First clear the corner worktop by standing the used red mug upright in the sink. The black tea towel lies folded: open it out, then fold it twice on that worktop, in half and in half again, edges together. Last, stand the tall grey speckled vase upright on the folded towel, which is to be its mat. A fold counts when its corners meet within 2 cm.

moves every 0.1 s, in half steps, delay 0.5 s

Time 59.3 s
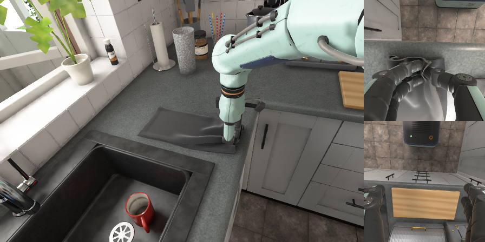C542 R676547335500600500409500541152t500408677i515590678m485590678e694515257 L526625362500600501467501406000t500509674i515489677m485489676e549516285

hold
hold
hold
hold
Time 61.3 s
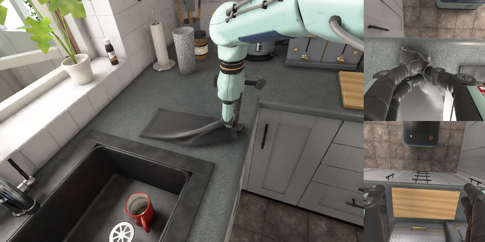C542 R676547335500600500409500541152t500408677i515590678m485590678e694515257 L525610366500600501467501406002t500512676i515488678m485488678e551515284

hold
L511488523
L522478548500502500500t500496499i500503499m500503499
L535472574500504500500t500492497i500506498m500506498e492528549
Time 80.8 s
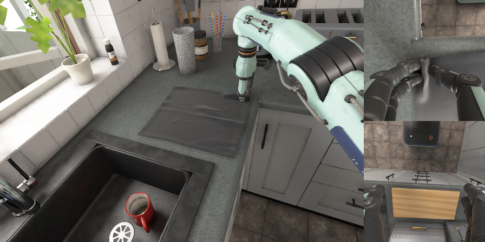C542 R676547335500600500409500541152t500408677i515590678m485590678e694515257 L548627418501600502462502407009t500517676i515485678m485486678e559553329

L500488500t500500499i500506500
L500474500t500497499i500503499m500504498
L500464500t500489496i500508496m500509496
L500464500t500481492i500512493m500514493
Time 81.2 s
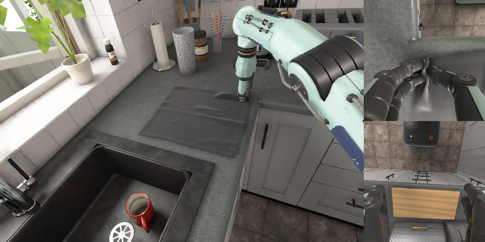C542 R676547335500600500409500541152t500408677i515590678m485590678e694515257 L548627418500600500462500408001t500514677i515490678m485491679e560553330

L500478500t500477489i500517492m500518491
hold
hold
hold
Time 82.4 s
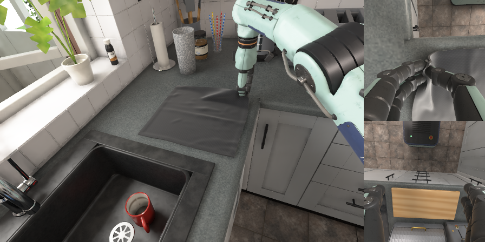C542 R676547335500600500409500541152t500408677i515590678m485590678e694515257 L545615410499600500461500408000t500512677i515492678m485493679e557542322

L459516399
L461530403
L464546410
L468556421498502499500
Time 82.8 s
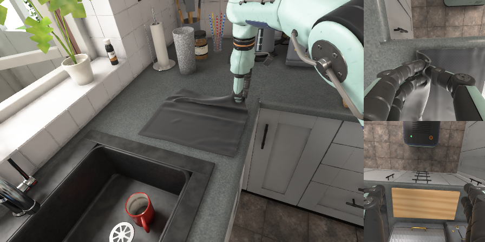C542 R676547335500600500409500541152t500408677i515590678m485590678e694515257 L536609390499600501461500408000t500512677i515492678m485493679e552525303

L475552438
L481538454
L491520474
L497508490
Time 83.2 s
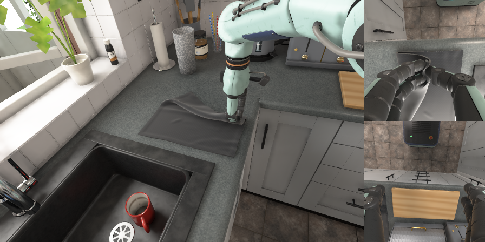C542 R676547335500600500409500541152t500408677i515590678m485590678e694515257 L528615369500600500461500408000t500512677i515492678m485493679e550517288

L500500500
hold
hold
hold
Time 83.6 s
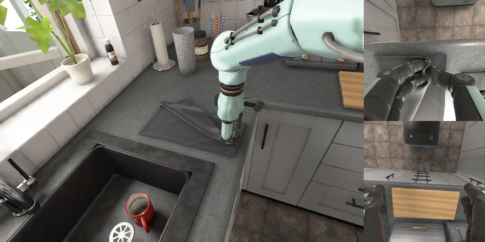C542 R676547335500600500409500541152t500408677i515590678m485590678e694515257 L524624359500600500461500408000t500512677i515492678m485493679e550515284

hold
L500498500i500516493m500517492
Lt500488493i500507495m500508495
L500496500t500507498i500489499m500490499
L499490502t500521500i500477500m500477500
L495472511t500524501i500474501m500474501
L486454527502502501500m500481500
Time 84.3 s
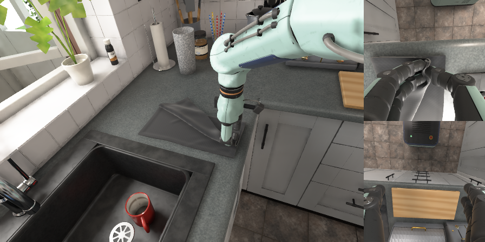C542 R676547335500600500409500541152t500408677i515590678m485590678e694515257 L524624359500600500461500408000t500512677i515492678m485493679e550515284

L472452553505510503500t500506500i500492500e486516520
L460462577508518506500i500498500m500497500
L451482593510526507500
L448496600513532509500
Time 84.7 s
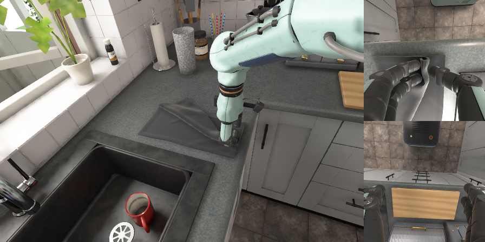C542 R676547335500600500409500541152t500408677i515590678m485590678e694515257 L523621360500600500461500408033t500530677i515473678m485474678e550515284

L445504601513534512500
L445506601516532512500
L445506601516532512500
L446506599516532512500
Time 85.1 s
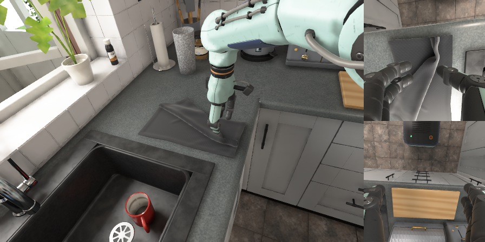C542 R676547335500600500409500541152t500408677i515590678m485590678e694515257 L516613375497600505450503413048t500536677i515465678m485465678e546520290

L452504591515530510500
L457504580513528509500
L462504571513524509500
L467504560511520508500
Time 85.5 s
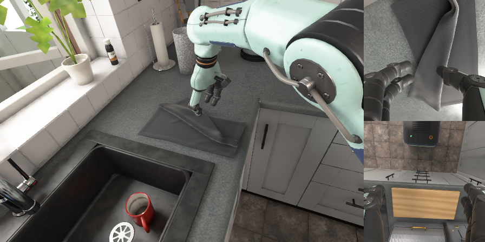C542 R676547335500600500409500541152t500408677i515590678m485590678e694515257 L505614396493598516431506428048t500536677i515465678m485465678e542533303

L472502549510516507500
L483500530
L493500513
hold
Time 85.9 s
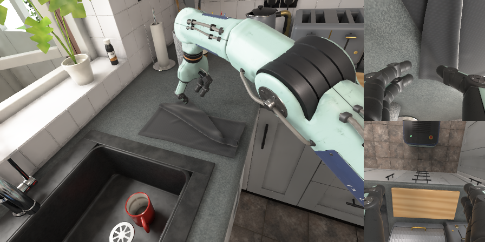C542 R676547335500600500409500541152t500408677i515590678m485590678e694515257 L496614414491596526417507444048t500536677i515465678m485465678e539548315

hold
hold
L499520502502504501500
L496538502504506501500
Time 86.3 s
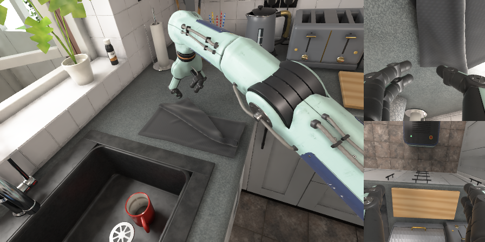C542 R676547335500600500409500541152t500408677i515590678m485590678e694515257 L492615421491595530413507450048t500536677i515465678m485465678e539558321

L496548502504504501500
L496546502504504501500
L497536500
L498524499
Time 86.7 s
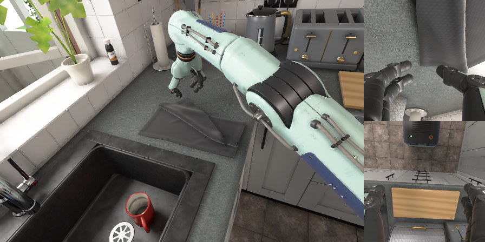C542 R676547335500600500409500541152t500408677i515590678m485590678e694515257 L492616421490595531413507451048t500536677i515465678m485465678e538557320

L501512498502500501500
hold
hold
L500504500
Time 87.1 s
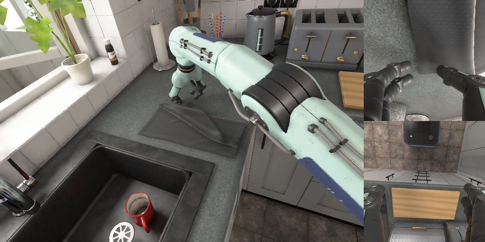C542 R676547335500600500409500541152t500408677i515590678m485590678e694515257 L491626421491594533411508454048t500536677i515465678m485465678e536557318

hold
L500504500t500497500i500504500m500504500
L497504498t500495500i500505500m500506500
L495504497500500497500i500505500
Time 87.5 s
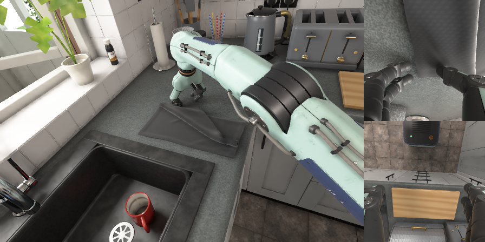C542 R676547335500600500409500541152t500408677i515590678m485590678e694515257 L491627421490594534411507454047t500535676i515465678m485465678e535556317

L495504497501502496500t500495500i500505500m500506500
L494504498t500496500i500505500m500505500
L494504498502502497500t500496500i500505500m500506500
L495504497t500496501i500505500m500506500
L495504497502500497500t500496501i500505500m500506500
L495504497501500496500t500496501i500505500m500506500
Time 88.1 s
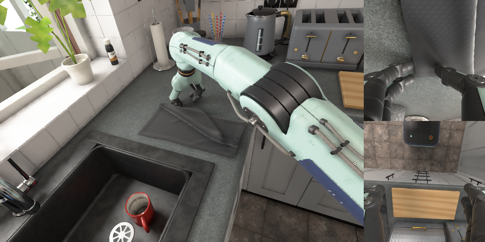C542 R676547335500600500409500541152t500408677i515590678m485590678e694515257 L490627421491594534411508454038t500531676i515470678m485471678e534556317

L495504497502502494500t500495500i500505500m500506500
L495504497t500495500i500506500m500506500
L495504497502502494500t500495500i500506500m500506500
L495504497t500495500i500506500m500506500
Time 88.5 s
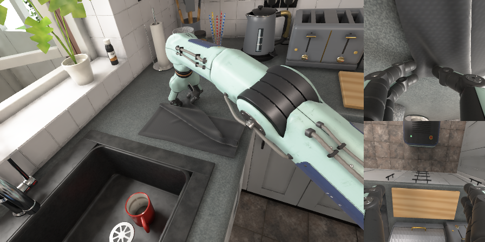C542 R676547335500600500409500541152t500408677i515590678m485590678e694515257 L489627420492593535411510455026t500525676i515476678m485478678e533556316

L495504497t500495500i500506500m500506500
L495504497501500498500t500496500i500506499m500506499
L494506498t500495500i500506499m500506499
L494506498t500495500i500506500m500506500
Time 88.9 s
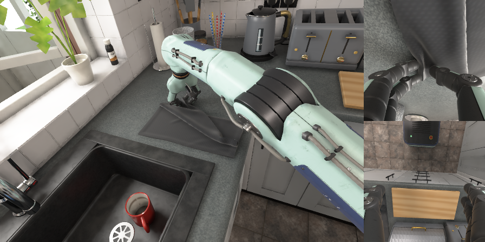C542 R676547335500600500409500541152t500408677i515590678m485590678e694515257 L488627419495593536411512456013t500519677i515482678m485485678e532558315

L494506498t500495500i500505500
Lt500494499i500506499
Lt500499499i500508499m500504499
L497500498m500504498
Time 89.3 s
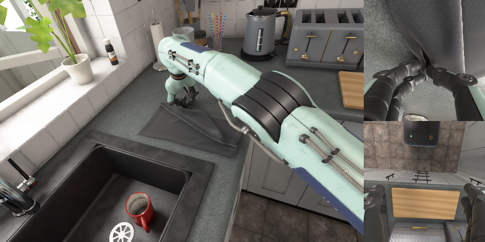C542 R676547335500600500409500541152t500408677i515590678m485590678e694515257 L487627419497593537411514457001t500513676i515488678m485492678e531558315

L497486498t500497499i500505499
L497472500t500489496i500507496m500509496
L500462500t500483493i500510494m500513494
L502470501t500488495i500508496m500510496
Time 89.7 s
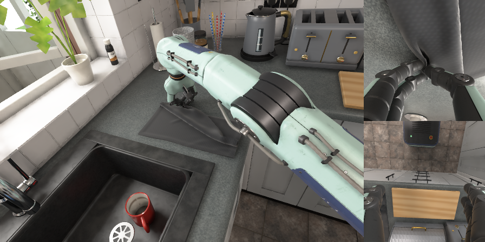C542 R676547335500600500409500541152t500408677i515590678m485590678e694515257 L486626419497593538411515457000t500511678i515489679m485493680e530558315

L502484501t500488495
L500496500
hold
hold
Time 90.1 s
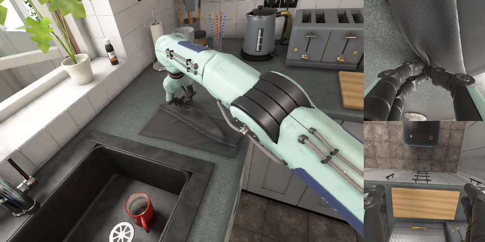C542 R676547335500600500409500541152t500408677i515590678m485590678e694515257 L485623418497593537411515457000t500512678i515492679m485494679e531558315

hold
hold
hold
hold
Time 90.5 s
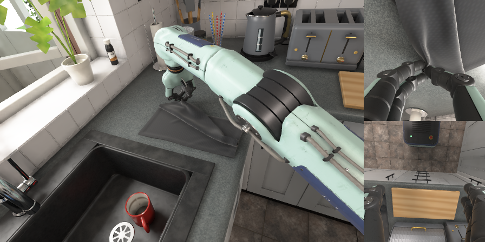C542 R676547335500600500409500541152t500408677i515590678m485590678e694515257 L486620418497593537411515457000t500512678i515492679m485494679e532558315

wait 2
L488482486500492500500
L472464470500482500500
L455450456497472500500t500487494m500511495
R501498498 L447452447497466500500t500488495m500510496
L442468444496462499500i500508496m500511495
L440484443494462498500m500510496
L440502443495462497500
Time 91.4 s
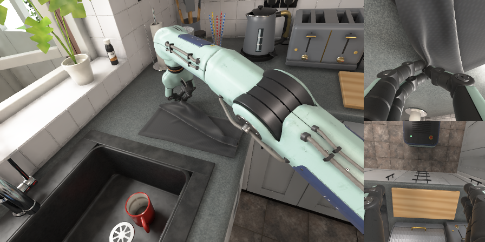C542 R676547336500600500409500541152t500408677i515590678m485590678e694515257 L484618417495593537413514453000t500512678i515492679m485494679e531555313

L441518445493462495500
L444542445492462494500i500507497
L447562450491466496500
L457562460492472497500
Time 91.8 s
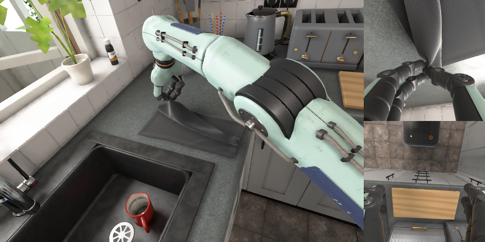C542 R676547335500600500409500541152t500408677i515590678m485590678e694515257 L472609406487594533427513433000t500512677i515492678m485494679e530550309

L469548471495480497500
L484526484497488498500
hold
hold
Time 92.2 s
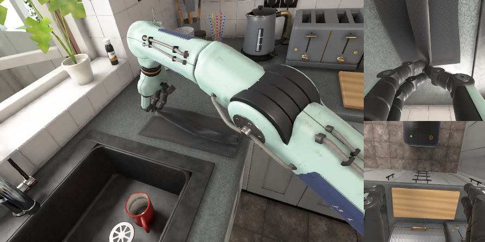C542 R676547335500600500409500541152t500408677i515590678m485590678e694515257 L460615394483595524449512415000t500511677i515492678m485494679e527553308

hold
hold
L498500499t500492496i500504498m500507497
Lt500504498i500493499m500494498
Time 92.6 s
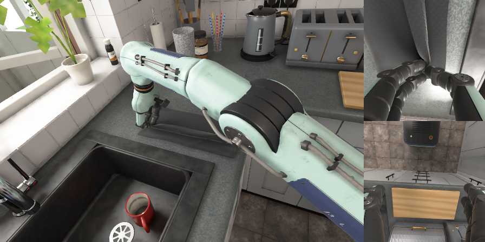C542 R676547335500600500409500541152t500408677i515590678m485590678e694515257 L454624389482597519460510409000t500511677i515492678m485494679e525557308

L498498496t500517499i500481500m500480499
Lt500521500i500477500m500477499
L500498497m500480500
L499498494
L492500480e489484477
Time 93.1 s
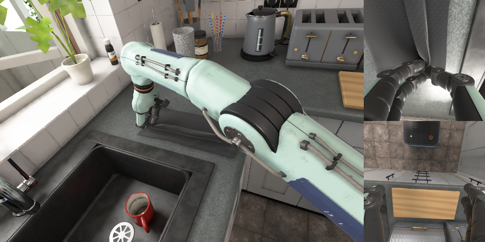C542 R676547335500600500409500541152t500408677i515590678m485590678e694515257 L454624389482597518460510409000t500512677i515492678m485494679e525557308

L487502466e487474466
L484502457
L484502457
L484492457
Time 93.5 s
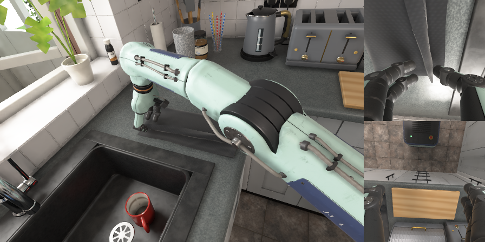C542 R676547335500600500409500541152t500408677i515590678m485590678e694515257 L454624388482597519460510409039t500532677i515470678m485471678e525557308

R500500500 L486474458
L502446470501492498500
L526428484501484496500
L549446490501474496500
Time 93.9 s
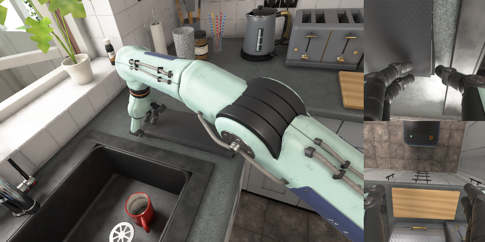C542 R676547335500600500409500541152t500408677i515590678m485590678e694515257 L451624381482597519460510409042t500533677i515468678m485468678e522551301

L563476491502466494500
L569496490500462493500
L571500490500462493500
L570502488500462493500
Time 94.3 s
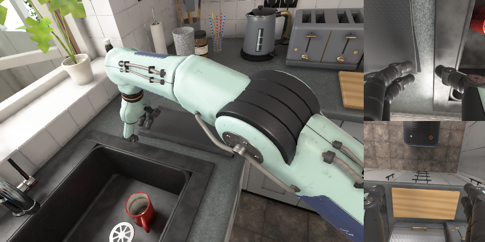C542 R676547335500600500409500541152t500408677i515590678m485590678e694515257 L450617374482597519463511408042t500533677i515468678m485468678e524543296

L570502488502462494500
L570502488502462494500
L570502488500462493500
L569502490501462491500
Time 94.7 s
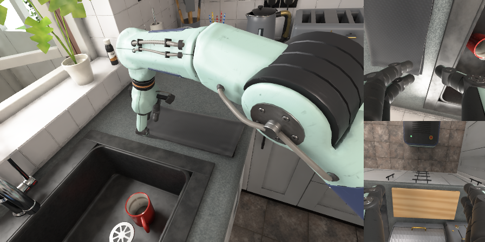C542 R676547335500600500409500541152t500408677i515590678m485590678e694515257 L463612372482597515487513402042t500533677i515468678m485468678e533532293

L569504490501462491500
L570502488502462494500
L570502488502462494500
L570502488500462493500
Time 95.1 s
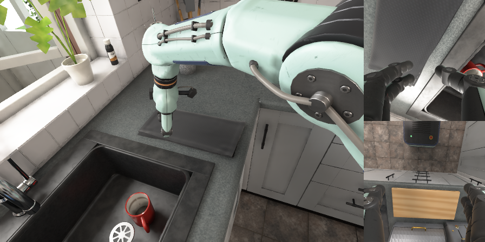C542 R676547335500600500409500541152t500408677i515590678m485590678e694515257 L478612369482598512515515402042t500533677i515468678m485468678e540524289

L569502490500462493500
L569504490500462493500
L568502487503462492500
L568502487503462492500
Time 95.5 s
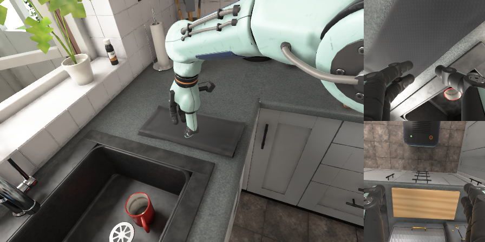C542 R676547335500600500409500541152t500408677i515590678m485590678e694515257 L492613367484598509542515411042t500533677i515468678m485468678e546518286

L568502487500462493500
L569504490500462493500
L566502491502462494500
L556500491502468494500
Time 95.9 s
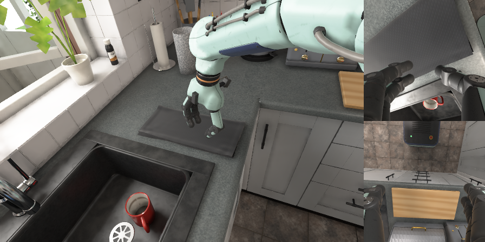C542 R676547335500600500409500541152t500408677i515590678m485590678e694515257 L506614364486599506566513426042t500533677i515468678m485468678e550514283

L545502493502476494500
L525502496501486496500
hold
hold
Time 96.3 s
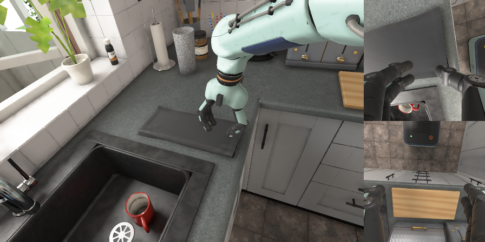C542 R676547335500600500409500541152t500408677i515590678m485590678e694515257 L521615362490599504584511448042t500533677i515468678m485468678e554511280

hold
L497518500500502500500
L497538500500504500500
L494550501500506500500
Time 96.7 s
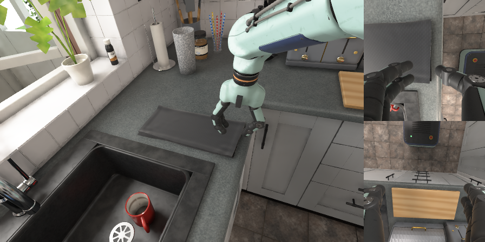C542 R676547335500600500409500541152t500408677i515590678m485590678e694515257 L529615361492600504592509461042t500533677i515468678m485468678e555510279

L496548502
L499538502500502500500
L500524500500502500500
L500512500
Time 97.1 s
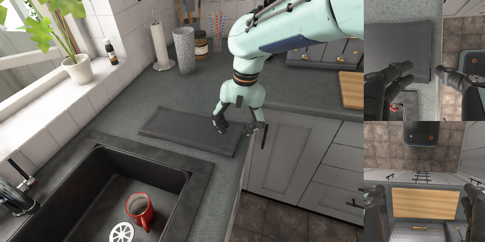C542 R676547335500600500409500541152t500408677i515590678m485590678e694515257 L528617361492600503591509460042t500533677i515468678m485468678e554511280

hold
hold
Lm500501501
hold
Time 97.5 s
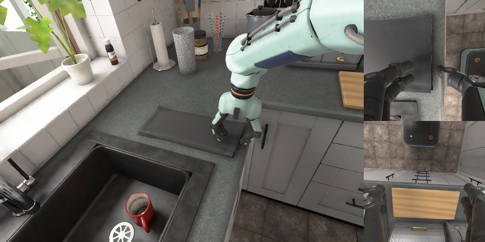C542 R676547335500600500409500541152t500408677i515590678m485590678e694515257 L528626361492600503590508458042t500533677i515468678m485468678e553513284

Lt500497500i500503500m500503500
L497502500502500501500t500495500i500505500m500506500
L494502501500500503500t500495500
L493502503500500503500t500495500i500505500m500505500
L495502504t500495500i500505500m500506500
L494502501t500495500i500504500m500506500e492504497
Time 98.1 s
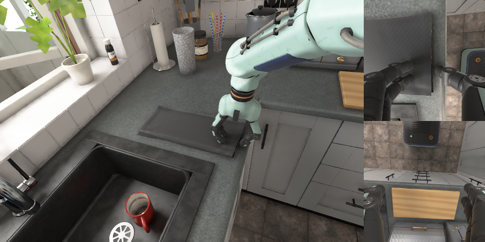C542 R676547335500600500409500541152t500408677i515590678m485590678e694515257 L528627361492600503590508458041t500533677i515468678m485469678e553513284

L494502501502500501500t500495500i500504500m500506500
L493502503t500495500i500505500m500506499
L495500504t500495500m500506499
L493500503t500495500i500504500m500506500
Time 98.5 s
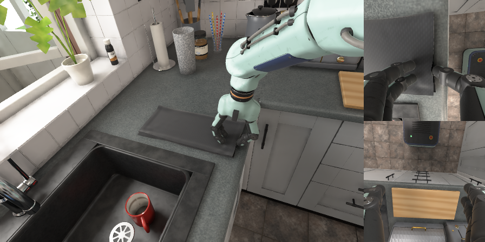C542 R676547335500600500409500541152t500408677i515590678m485590678e694515257 L526627361491599504590510458029t500526677i515474678m485475678e553513284

L494500501498500499500t500495500i500504500
L494500501t500495500i500504500m500505500
L494500501t500495500i500504501m500506500
L493500503502500501500t500495500i500504501m500506500
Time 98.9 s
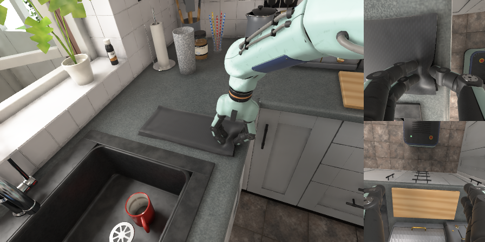C542 R676547335500600500409500541152t500408677i515590678m485590678e694515257 L525627362490599505590511458017t500520677i515480678m485481678e552514284

L496500502502500504500t500494500i500505500m500506500
L496500502503500507500t500496499i500506499m500507499
Lt500498499i500506500m500507499
Li500506500m500503499
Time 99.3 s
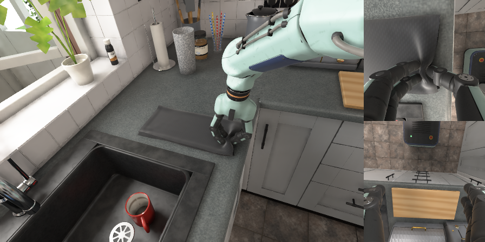C542 R676547335500600500409500541152t500408677i515590678m485590678e694515257 L524627362491599504590510457008t500515677i515484678m485485678e551515284

L498492499i500507499
L500478500i500508499
L500468500t500492497i500505498m500506498
L500464500t500485493i500510495m500512495
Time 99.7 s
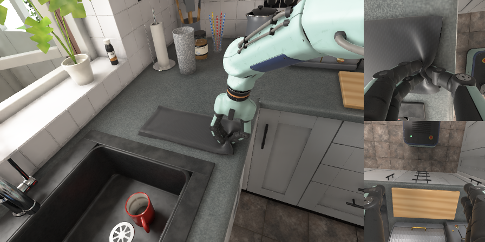C542 R676547335500600500409500541152t500408677i515590678m485590678e694515257 L523626363487599506589514458005t500515678i515487679m485489679e552514284

L500472500t500478490i500516492m500517493
L500486500t500476489i500517492m500518492
L500496500t500477489
hold
